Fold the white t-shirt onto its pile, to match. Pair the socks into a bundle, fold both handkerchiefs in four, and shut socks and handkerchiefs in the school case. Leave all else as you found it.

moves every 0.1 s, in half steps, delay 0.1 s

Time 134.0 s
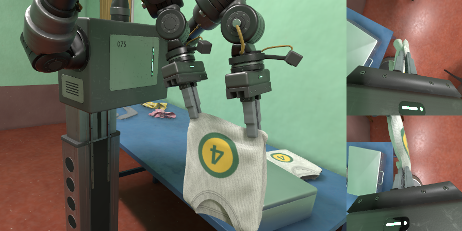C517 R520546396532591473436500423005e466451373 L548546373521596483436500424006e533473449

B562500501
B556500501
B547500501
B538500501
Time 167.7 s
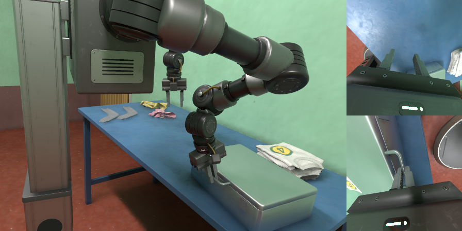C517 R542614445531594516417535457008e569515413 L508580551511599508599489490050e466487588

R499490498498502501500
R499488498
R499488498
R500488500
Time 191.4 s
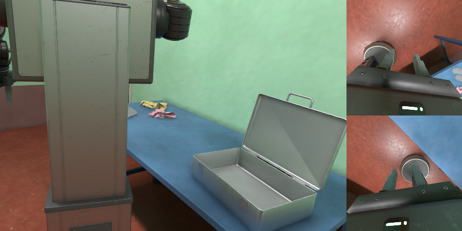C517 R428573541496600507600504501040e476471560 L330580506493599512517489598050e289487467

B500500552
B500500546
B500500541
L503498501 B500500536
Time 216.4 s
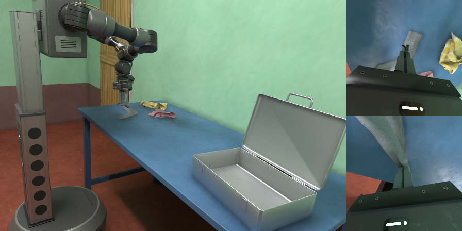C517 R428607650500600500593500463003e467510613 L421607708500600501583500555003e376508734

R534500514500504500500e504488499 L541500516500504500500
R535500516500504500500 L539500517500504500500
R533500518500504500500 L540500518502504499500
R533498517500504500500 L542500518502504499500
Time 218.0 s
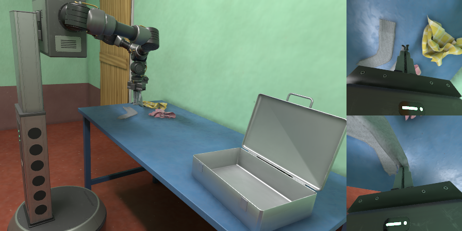C517 R447607659500600500590500456003e469507611 L445607717500600501587500549003e391508719

hold
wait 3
R497506499 L496506499498502501500
R494512500 L493512498
R490516501 L489516499
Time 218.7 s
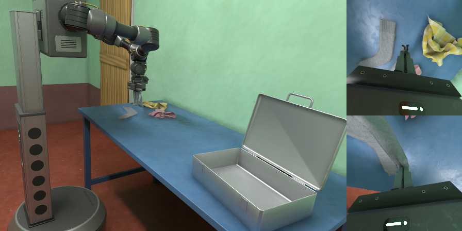C517 R447608659500600500590500456003e469507611 L444608717499600500588501548003e391509719

R489516499 L489516499
R487516500 L487516500499500498500
R487516498 L487514500
R485516499 L487516500
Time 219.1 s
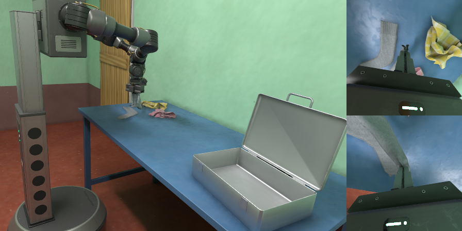C517 R444611659500600500590500456003e467510612 L442612717500600500588500548003e390511720

R485516501 L487516498
R485518501 L482518497e494504508
R483518499 L483516499
R480518498 L481516500
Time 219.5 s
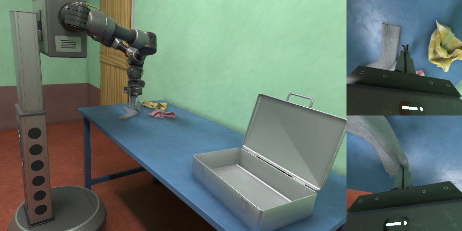C517 R441616659500600500590500456003e465514614 L438616717500600500588500548003e387513722

R479516499 L477518499
R477518499 L476520497
R475518500 L477518499
R476520497 L477518499
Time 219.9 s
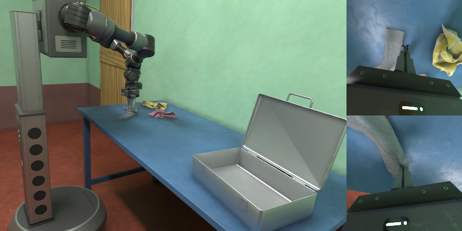C517 R437619659500600500590500456003e463516615 L434619717500600500588500548003e385514724

R479518499 L477518499
R479518499 L479520499
R480518498 L481518500
R483518499 L485518499
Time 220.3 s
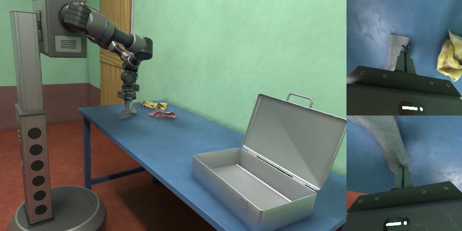C517 R431624658500600500590500456003e460521616 L429624717500600500588500548003e381518727

R485518499 L485518499
R487518498 L485518501
R487518500 L487516500
R487516500 L489516499
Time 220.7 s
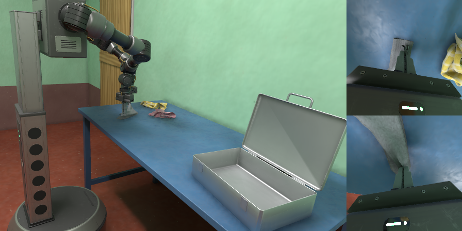C517 R429627658500600500590500456003e458523617 L426627717500600500588500548003e379519727

R489516499 L489518497
R491516499 L489518499
R491516499 L492516501
L496508499
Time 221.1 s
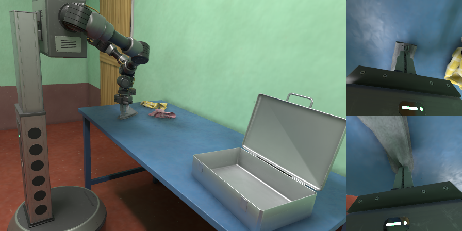C517 R427631658500600500590500456003e456526617 L424631716500600499588500548003e378522727

R497504499 L497502499
hold
R500500500 L500500500
hold
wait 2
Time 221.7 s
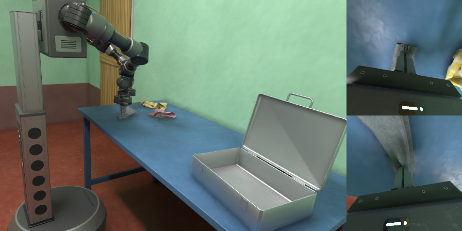C517 R426632658500600500590500456003e455527617 L423632716500600500588500548003e377523727

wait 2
R500504500501500497515 L500502500500500500515
R498508501 L500506500
R498506501500500500500 L499506498503500501500
hold
L500500500500500500500
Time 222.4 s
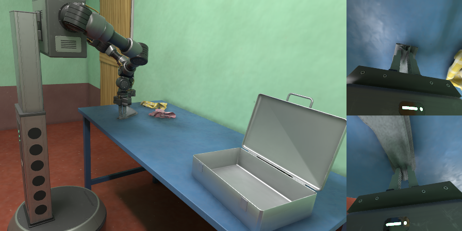C517 R426633658500600500590500456018e455528618 L424633716500600500588500548018e378523726

hold
hold
hold
hold
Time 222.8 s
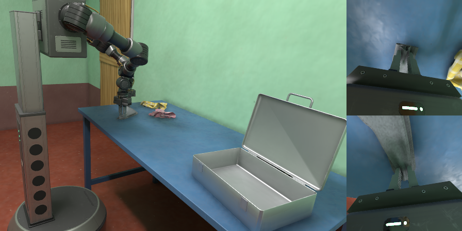C517 R426633658500600500590500456018e455528618 L423633716500600500588500548018e378523727

hold
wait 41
R500500500500500500512 L500500500500500500511
hold
hold
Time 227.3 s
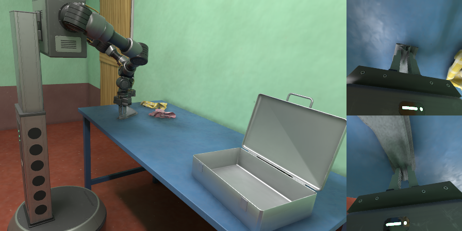C517 R426633658500600500590500456018e455528618 L423633716500600500588500548018e378523727

hold
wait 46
R500500500500500500509 L499498498500500500510
hold
hold
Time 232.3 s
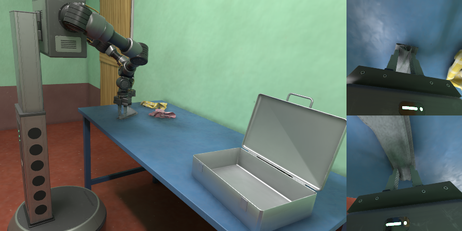C517 R426633658500600500590500456038e455528618 L423632716500600500588500548033e378523727

L500500500
R500498500500500500505 L500500500500500500505
hold
hold
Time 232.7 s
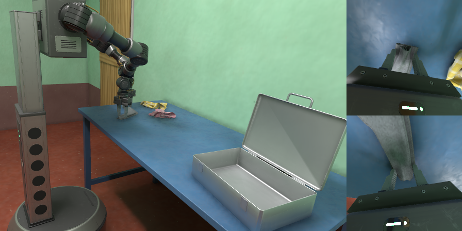C517 R426633658500600500590500456044e455528618 L423632716500600500588500548044e378523727

R499496498 L500494500
R501488497 L500486500
R503478497 L500474500500498500500
R503470495500502500505 L500466500500496500503
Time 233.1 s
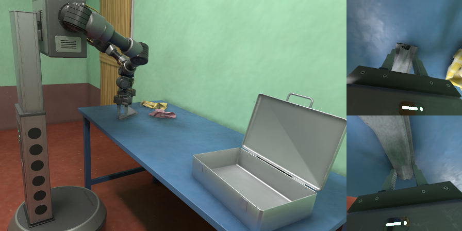C517 R426631658501600500590500456044e456526617 L423631716500600500588500548044e377522728

R503466495500504500500 L500462500
R504464494 L500464500500498500500
R504466492500502500500 L500468500500496500500
R504468492500504500497 L500474500
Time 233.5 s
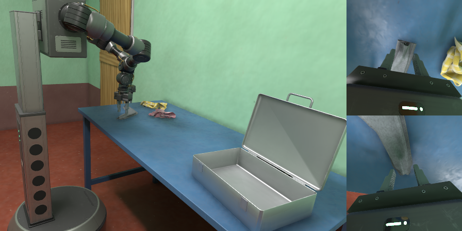C517 R427624657501600500589500454049e460522616 L424623716500600500586500550047e376517731

R506472492500506500500e514476498 L499482498500496500500
R507478489500506500500 L501488496500496500500
R510480486500506500500 L500490494500496500504
R511480484498508501500 L499490492500494500500e506486500
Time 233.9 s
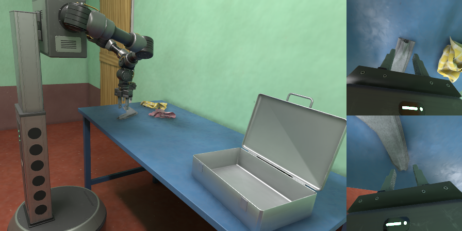C517 R428618655501600501587500451046e462518615 L424620716500600500585500552047e376515732

R513478481498510501500 L501490489500494500500e509492497
R515478480500512500500 L503490484500494500500
R518480477500514500500 L500492481500492500500
R517482475500516500500 L501492479500492500500
